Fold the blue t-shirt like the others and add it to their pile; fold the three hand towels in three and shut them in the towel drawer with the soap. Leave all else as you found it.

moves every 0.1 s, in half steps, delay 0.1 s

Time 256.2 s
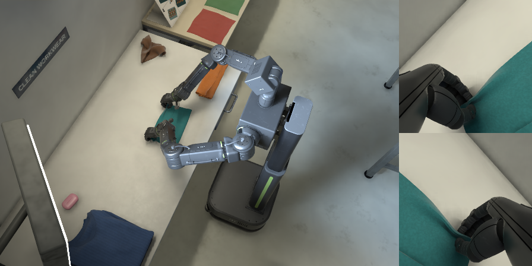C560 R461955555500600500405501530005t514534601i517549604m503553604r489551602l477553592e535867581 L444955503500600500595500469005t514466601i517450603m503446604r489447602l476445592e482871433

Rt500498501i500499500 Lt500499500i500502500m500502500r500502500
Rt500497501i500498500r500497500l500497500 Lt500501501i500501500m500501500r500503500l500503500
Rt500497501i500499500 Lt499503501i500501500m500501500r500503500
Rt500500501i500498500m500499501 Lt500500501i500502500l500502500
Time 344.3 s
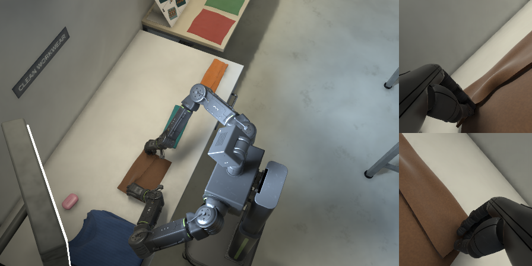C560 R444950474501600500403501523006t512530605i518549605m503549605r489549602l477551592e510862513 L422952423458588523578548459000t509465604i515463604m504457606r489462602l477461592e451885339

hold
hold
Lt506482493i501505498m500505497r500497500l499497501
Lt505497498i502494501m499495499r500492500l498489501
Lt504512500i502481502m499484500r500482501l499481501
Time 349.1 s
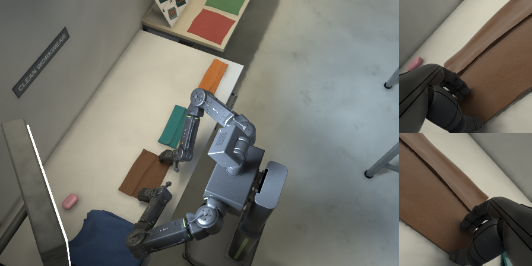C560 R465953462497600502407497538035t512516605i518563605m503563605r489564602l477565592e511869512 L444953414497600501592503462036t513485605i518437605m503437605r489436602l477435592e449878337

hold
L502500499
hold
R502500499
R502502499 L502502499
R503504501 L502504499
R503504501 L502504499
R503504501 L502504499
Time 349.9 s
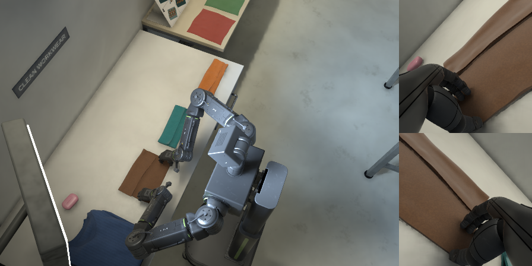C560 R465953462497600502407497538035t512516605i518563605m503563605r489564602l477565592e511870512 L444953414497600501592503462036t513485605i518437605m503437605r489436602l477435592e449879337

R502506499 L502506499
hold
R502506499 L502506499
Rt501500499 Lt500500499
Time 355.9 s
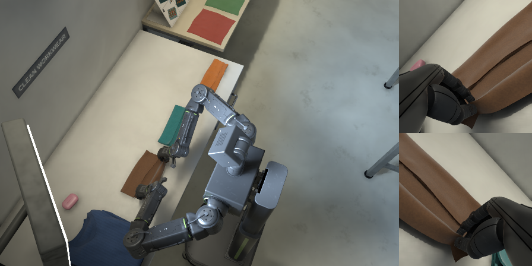C560 R461946464503600499408503538000t513533603i517547605m503544604r489540603l477541592e512863514 L440944415503600499592497462000t514467604i518454605m503456605r489461602l476459592e447873337

R457474515493500483500 L448472521493500483500
R453480517493498483500 L446480522493500483500e487470531
R452486520493500483500r500499499 L444490523493500483500
R450492520493500483500 L444498523493500483500l501501500
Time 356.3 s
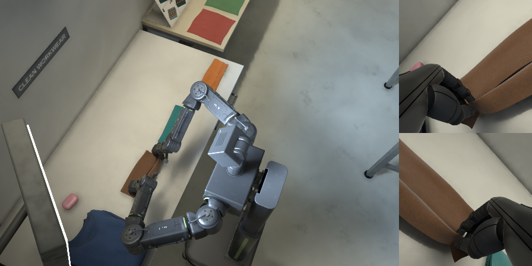C560 R455942466512599495408513538000t514533603i518546605m503544604r489540603l477541592e510858513 L432940419511599495592488462000t514467604i518454605m503456605r489461602l476459592e445868340

R450502520493500483500 L444508523493500483500
R451512518493500483500 L447516524494500485500
R458524515494500485500e472510473 L453530521495500487500i499512495
R468532511495500489500e474516474 L462540518495498489500
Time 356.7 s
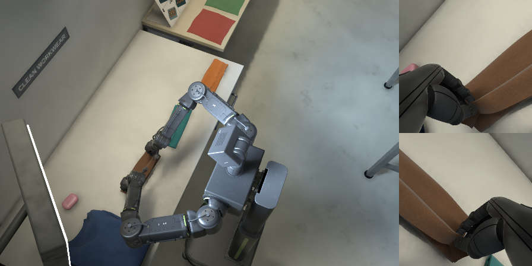C560 R447942469521597492410523537000t514533604i518546605m503544604r489539602l477541592e507856511 L423941422521597491590477463000t514467604i518454605m503456605r489461602l477460592e444866346

R476538510497500493500 L472544511496498491500
R483540507498500494500 L483544507
R491532504 L491536504498500496500
R498524501 L496526502
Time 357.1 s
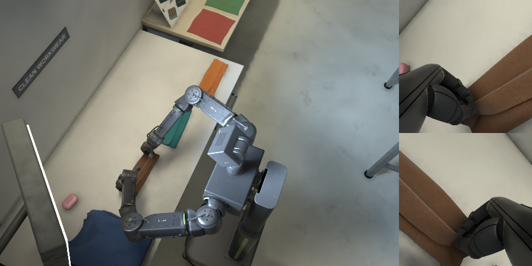C560 R443947471527596489411529536000t514533604i518546605m503544604r489539602l477541592e504859507 L418947425527596489589471464000t514467604i518454605m503456605r489461602l477460592e444870352

L498516501
R502506499
hold
hold
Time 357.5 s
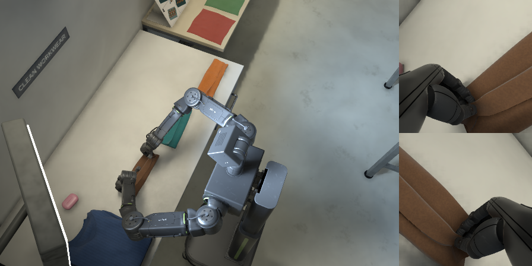C560 R442950471528595489412530536000t514533604i518546605m503544604r489539602l477541592e503861506 L417950425528595489588470464000t514467604i518454605m503456605r489461602l477460592e444872353

hold
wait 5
Rt501515494i499491496m501499499r500503501l499502500 Lt501484493i499509496m500503498r500497501l499497500
Rt500500499i499503500m500509501r500509501l498510502 Lt500499499i500497500m500492501r499486502l497488502
Rt499484501i500517500m500520501r499523501l498521501 Lt499516501i500483501m500480501r499476501l498477501
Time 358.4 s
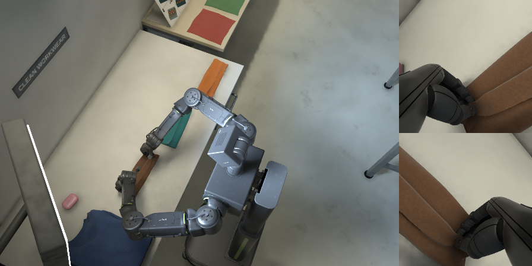C560 R442951471528596489412530536000t514533603i518546605m503544604r489541602l476542592e503861506 L417951425528595489588470464000t514467604i517454605m503456605r489459603l477458592e444872354

Rt499477501i500521500m500522501r500524501l501526499 Lt499522501i500479500m500477501r499476499l500477500
Rt499479501i500518500m500516500r501516499 Lt499521501i500482500m500484500r501484499
Rt500489500r501510499 Li500491499r502492499l501492499
Ri500503500 Lt500504500i500497500l501495499
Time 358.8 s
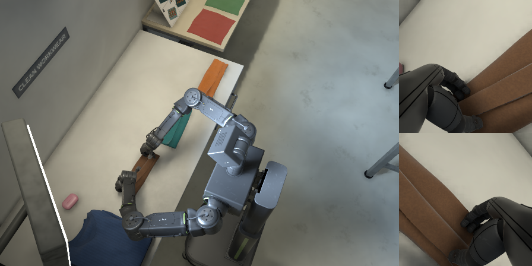C560 R442951471528595489412530536042t512512605i518567606m503567605r490565603l476568592e503861506 L417951425528595489588470464042t513487605i518433606m503434606r488434603l476434593e444872354

Rr500503500 L502498499m500499500
hold
hold
hold
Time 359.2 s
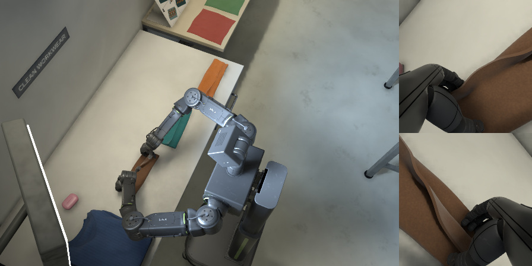C560 R442951471528596489412530536046t513510604i518568606m503568605r490568602l477570592e503861506 L417951425528595489588470464045t513490605i518432606m503432605r490432602l477430592e444872354

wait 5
R500496500 L498496501501500502500
R498492501499500503500 L494492502502500504500
R493484503500500506500 L490484506503500507500
R487478505503500512500 L486476508506500510500
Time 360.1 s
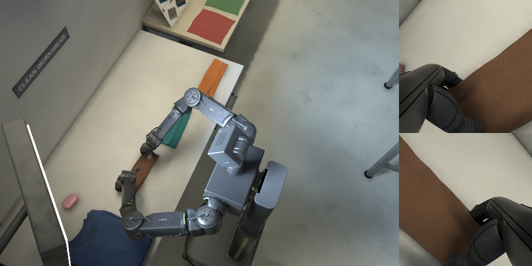C560 R442950471527596489412530536046t513510604i518568606m503568605r490568602l477570592e503861506 L417950425527596489589471464045t513490605i518432606m503432605r490432602l477430592e444872354

R481470508505500513500 L482466509507500512500
R478462509506500515500 L480462510506500515500e497480497
R477460507506500515500 L480460508506500515500e496478500
R480462508505500513500 L481464506505500513500
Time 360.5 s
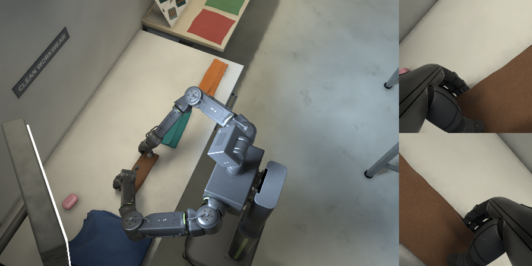C560 R439946472521597491410523537046t513510604i518568606m503568605r490568602l477570592e504859507 L414946427521597492590477463045t513490605i518432606m503432605r490432602l477430592e444870353

R485470506505500511500 L484470504505500511500
R490478506 L488478503
R494486502502500506500
hold
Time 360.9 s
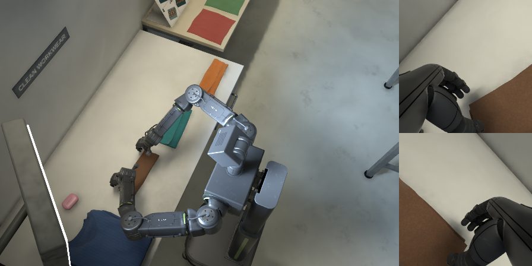C560 R436941474515599493409517537046t513510604i518568606m503568605r490568602l477570592e504857508 L410941428515599494591484463045t513490605i518432606m503432605r490432602l477430592e444867352

R502496499 L500498500501500502500
L502498499
hold
hold
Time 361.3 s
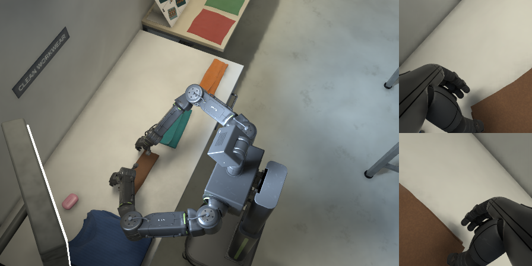C560 R435941474514599494408515537046t513510604i518568606m503568605r490568602l477570592e504857508 L410941428514599495591485463045t513490605i518432606m503432605r490432602l477430592e444867352

B501501500
B507507500
B517518499
B527528499
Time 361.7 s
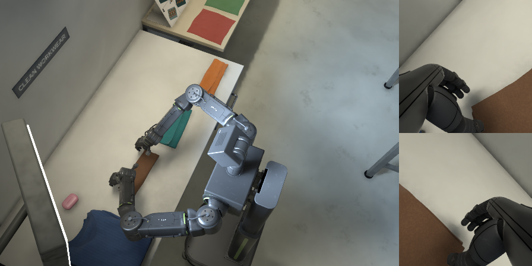C560 R434940474514599494408515537046t513510604i518568606m503568605r490568602l477570592e503857507 L409940428514599495592485463045t513490605i518432606m503432605r490432602l477430592e442867351

B532534499
B532533499
B525525499
B513513500
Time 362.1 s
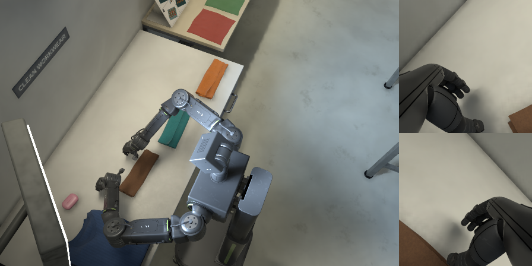C560 R416941466514599494409516537046t513510604i518568606m503568605r490568602l477570592e487857500 L391942420514599495591485462045t513490605i518432606m503432605r490432602l477430592e426867345

hold
hold
hold
hold
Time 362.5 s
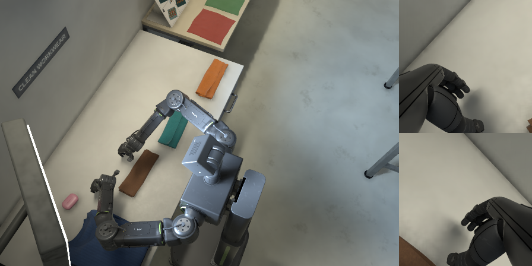C560 R414940465514599494409515538046t513510604i518568606m503568605r490568602l477570592e483856499 L389940419514599495591485462045t513490605i518432606m503432605r490432602l477430592e421867343

hold
hold
hold
hold
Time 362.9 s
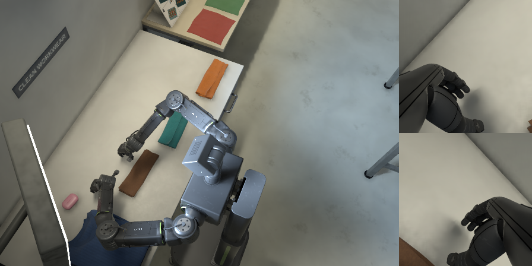C560 R413941464514599494409515537046t513510604i518568606m503568605r490568602l477570592e483857498 L388941419514599495591485462045t513490605i518432606m503432605r490432602l477430592e421867343

hold
hold
hold
R508496503501500502500 L492494497502500504500t500504500i500496500m500496500r500496500l500496500
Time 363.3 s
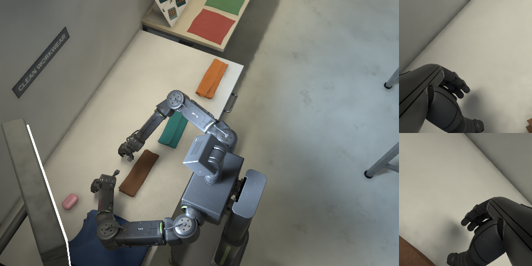C560 R413941465514599494409515537046t513510604i518568606m503568605r490568602l477570592e483857498 L388941419514599495591485462045t513490605i518432606m503432605r490432602l477430592e421867343

R515492509502500506500 L482488492503500507500t500509500i500491500m500490500r500490500l501494499
R527482519504500509500 L460478486505500513500t500514500i500486500m500485500r500486500l501490497
R539476527506500515500 L437472478508500518500t500514499i500487499m500486499r500486500l500490496
R552468533508500518500 L412470471510500524500t500509499i500492499
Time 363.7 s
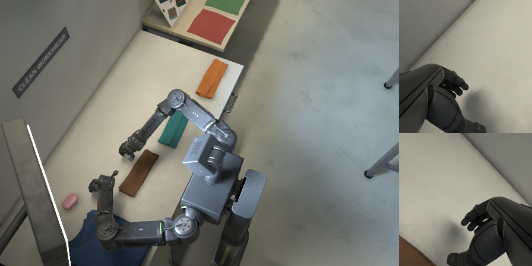C560 R415940466512599495408513538046t513510604i518568606m503568605r490568602l477570592e485856500 L385940418511599496592488462063t512498605i518422606m503423606r490423603l477423591e421867342

R564464539509500522500 L397474465511498528500m500496500l499495498
R568464539508500520500 L386482458510498524500e503502490
R568466539508500518500 L383492451508498518500e501502502
R565472536507500517500 L391502450503500514500
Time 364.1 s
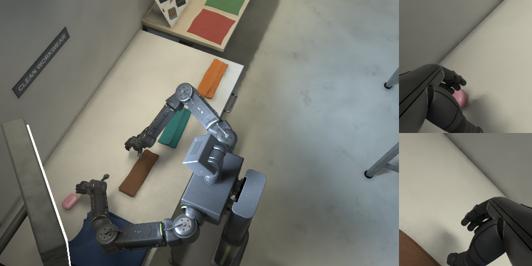C560 R422935471502600499407503538046t513510604i518568606m503568605r490568602l477570592e495854508 L372936414500600501592500462080t512507604i518415605m503414605r490414603l476415587e421866338

R559476532505500513500e563492532 L403510453503500512500
R547482524504500509500 L428512462
R533488517503500507500 L452510472502500506500
R521494509 L474506485
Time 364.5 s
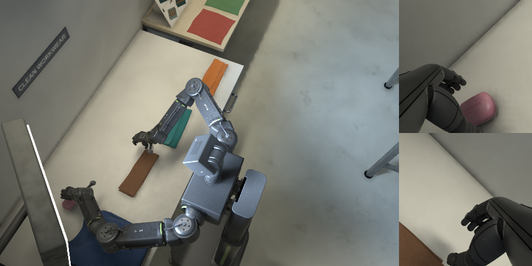C560 R432930477492600502408492538046t513510604i518568606m503568605r490568602l477570592e506853514 L353937406493600503592508462080t512507604i518414605m503414605r490414603l476415587e422867340

L488502492
hold
hold
hold
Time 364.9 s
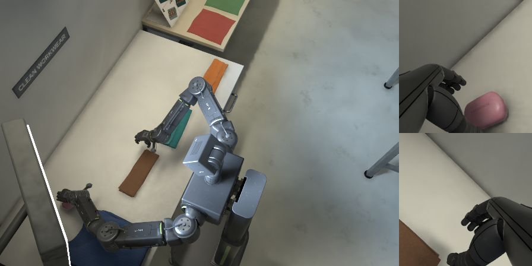C560 R434930478491600503408490538046t513510604i518568606m503568605r490568602l477570592e509853515 L350938405491600504592509462080t512507604i518414605m503414605r490414603l476415587e422868341

hold
L499502498501502502500
L493508499501508502500
L486518502501516502500
L482528503501524502500
L479540502502528504500
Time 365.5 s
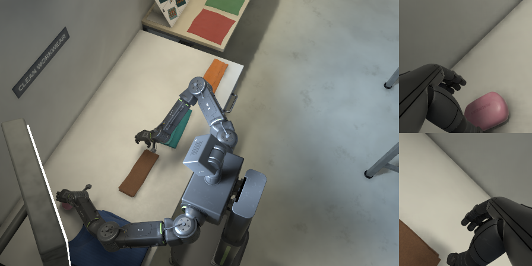C560 R434930478491600503408490538046t513510604i518568606m503568605r490568602l477570592e509853515 L348939405491600504591510459080t512507604i518414605m503414605r490414603l476415587e422869342

L482548499502526504500
L487552499502520504500
L493552499
L498544501
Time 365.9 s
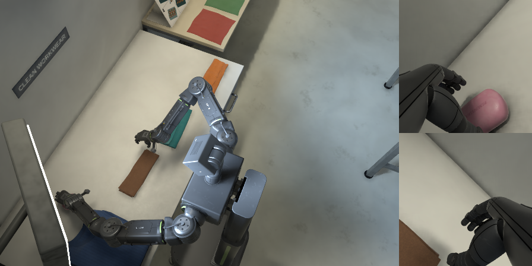C560 R434930478491600503408490538046t513510604i518568606m503568605r490568602l477570592e509853515 L345946405491599506584511447080t512507604i518414605m503414605r490414603l476415587e423875348

L502534499
hold
hold
hold
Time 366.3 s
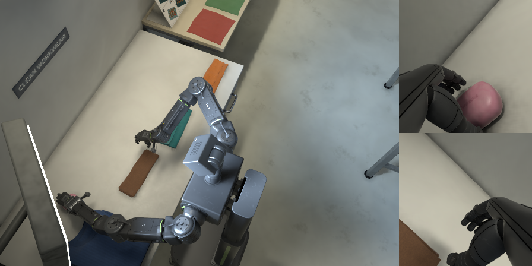C560 R434930478491600503408490538046t513510604i518568606m503568605r490568602l477570592e509853515 L344952405491599507583511445080t512507604i518414605m503414605r490414603l476415587e425881353

hold
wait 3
L506496500
hold
hold
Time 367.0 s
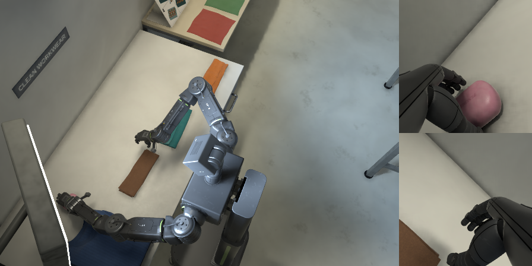C560 R434930478491600503408490538046t513510604i518568606m503568605r490568602l477570592e509853515 L344953405490599506583512445080t512507604i518414605m503414605r490414603l476415587e426881354

L506496498
hold
L506496498
hold
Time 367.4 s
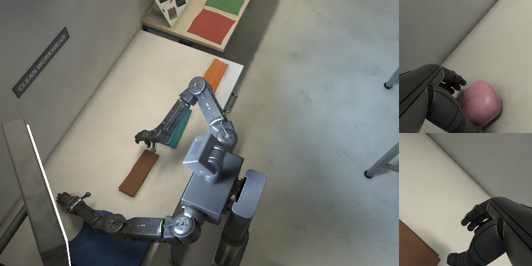C560 R434930478491600503408490538046t513510604i518568606m503568605r490568602l477570592e509853515 L344953405490599506583512445080t512507604i518414605m503414605r490414603l476415587e425881353

hold
Lt500494500i500506500m500505500r500504500l500504502
hold
Lt500495500i500505500r500504500
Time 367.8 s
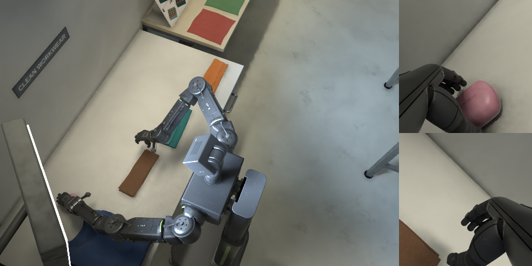C560 R434930478491600503408490538046t513510604i518568606m503568605r490568602l477570592e509853515 L344953405490599506583512445074t513504605i518418605m503416605r490416603l476417588e425881353

Lt500495500i500505500m500505500r500504500l500503501
Lt500494500i500506500r500504500
Li500505500m500505500r500504500
Lt500495500i500505500m500505500r500504500l500505502
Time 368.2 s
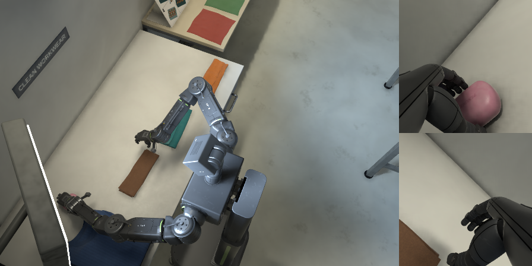C560 R434930478491600503408490538046t513510604i518568606m503568605r490568602l477570592e509853515 L344953405490599506583512445061t513497604i518425605m503422605r490421602l476420590e425881353

Lt500495500i500505500m500505500r500504500l501510502
Lt500495500i500505500m500505500r500504500l501510502
Lt500500501i500501500m500505500r500504500
Lm500505500r500504500l500504500
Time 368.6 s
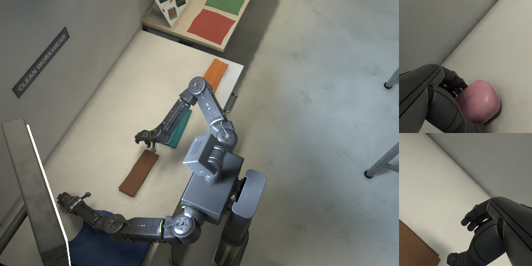C560 R434930478491600503408490538046t513510604i518568606m503568605r490568602l477570592e509853515 L344953405490599506583512445053t513494604i518429605m503428605r490426602l477430592e425881353

Lt500497500i500502500m500500499r500506500l500501500
Lt501488499i500505500m500501499r500506500
Lt501481498i500508500m500502500
Lt501480498i500510500m500504500r500502499
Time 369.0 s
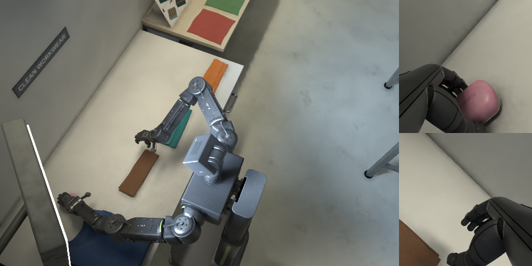C560 R434930478491600503408490538046t513510604i518568606m503568605r490568602l477570592e509853515 L344953405490599506583512445052t513494605i518429605m503429605r490430603l477432592e425881353

Li500511499m500505499r500503499l500501500
Lt500481498m500506499l500502500
hold
hold
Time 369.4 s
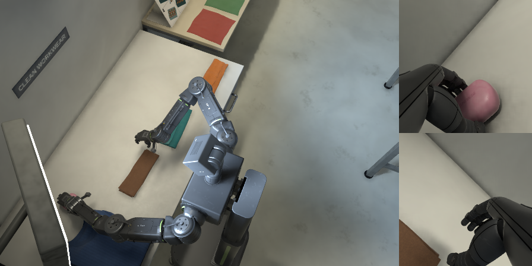C560 R434930478491600503408490538046t513510604i518568606m503568605r490568602l477570592e509853515 L344953405490599506583512445050t513492605i518430605m503430605r490431602l477433592e425881353

Lt499481497
hold
hold
L506486498
L508474499501500502500
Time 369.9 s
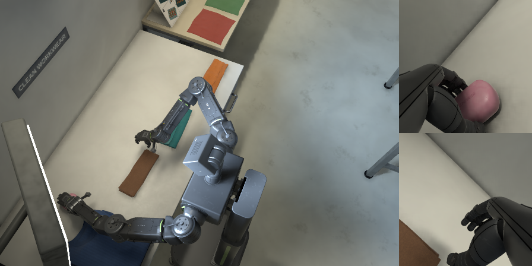C560 R434930478491600503408490538046t513510604i518568606m503568605r490568602l477570592e509853515 L344953405490599507583512445050t513492604i518430605m503430605r490430602l477434592e425881353

L513452501
L522434502502498504500e479440448
L538420508
L555418512503496501500
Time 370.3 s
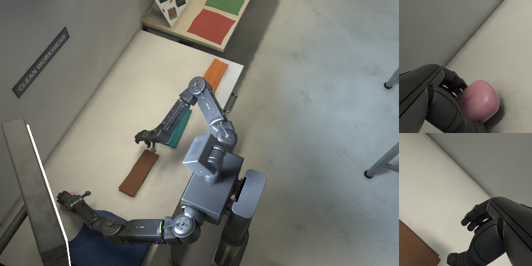C560 R434930478491600503408490538046t513510604i518568606m503568605r490568602l477570592e509853515 L345947406489599507583513445050t513492604i518430605m503430605r490430602l477434592e423876348

R502498499 L574422522502494499500
L589428528501490497500
L602436534499488498500
L612444536499488498500
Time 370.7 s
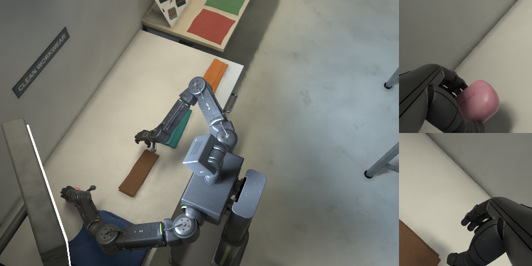C560 R434930478491600503408490538046t513510604i518568606m503568605r490568602l477570592e509853515 L355935409488599507584513448050t512492604i518430605m503430605r490430602l477434592e422867337

L614456529499488498500
L612466521499490498500e502490480
L612476510498490496500e502488480
L612480499498490496500
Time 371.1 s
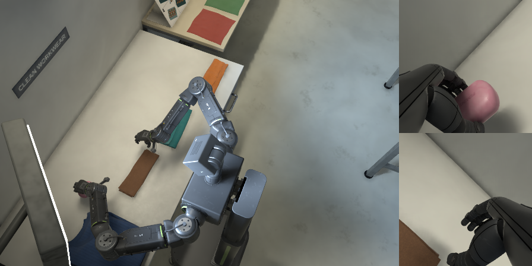C560 R434930478491600503408490538046t513510604i518568606m503568605r490568602l477570592e509853515 L372928414489599506587513453050t512492604i518430605m503430605r490430602l477434592e422864332

L614484492498490496500
L614488488498490496500
L608492484498490496500
L598496481498490496500e504504488
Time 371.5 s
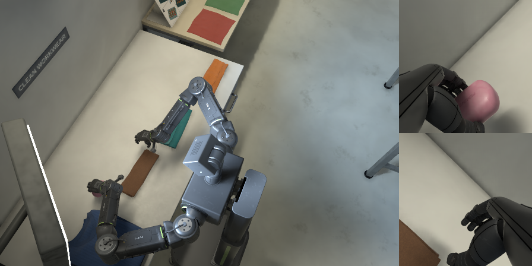C560 R434930478491600503408490538046t513510604i518568606m503568605r490568602l477570592e509853515 L389925413489599505590512458050t512492604i518430605m503430605r490430602l477434592e423864328

L577496483
L557496485
L535498490499498498500
hold
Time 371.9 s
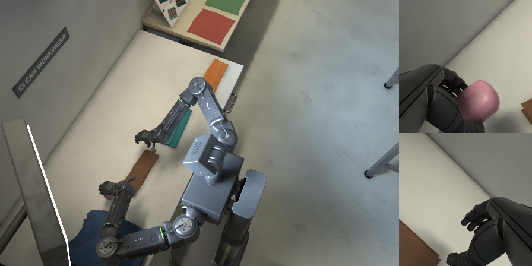C560 R434930478491600503408490538046t513510604i518568606m503568605r490568602l477570592e509853515 L402925411490599504592511462050t512492604i518430605m503430605r490430602l477434592e424864326

hold
hold
hold
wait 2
L500500500
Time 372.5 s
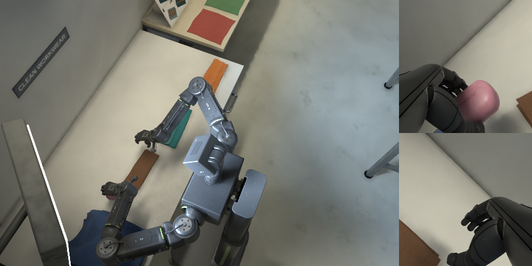C560 R434930478491600503408490538046t513510604i518568606m503568605r490568602l477570592e509853515 L404925410491599504592510462050t512492604i518430605m503430605r490430602l477434592e424865326

hold
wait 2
E498500
E486499
E462497
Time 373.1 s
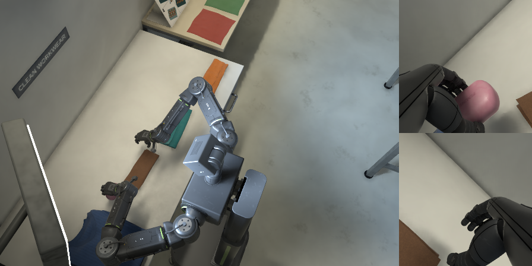C560 R434930478491600503408490538046t513510604i518568606m503568605r490568602l477570592e509853515 L404925410491599504592510462050t512492604i518430605m503430605r490430602l477434592e424865326

E431495
E399493
E373492
E354490
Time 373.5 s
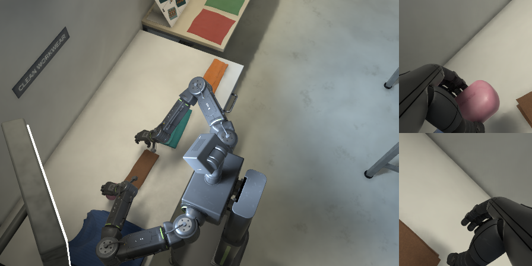C560 R434930478491600503408490538046t513510604i518568606m503568605r490568602l477570592e509853515 L404925410491599504592510462050t512492604i518430605m503430605r490430602l477434592e424865326

E343489
E342489
E351490
E369491
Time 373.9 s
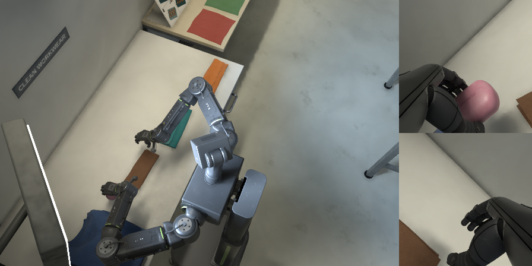C560 R434930478491600503408490538046t513510604i518568606m503568605r490568602l477570592e509853515 L404925410491599504592510462050t512492604i518430605m503430605r490430602l477434592e424865326

E395493
E427495
Li499510499m501504500
hold
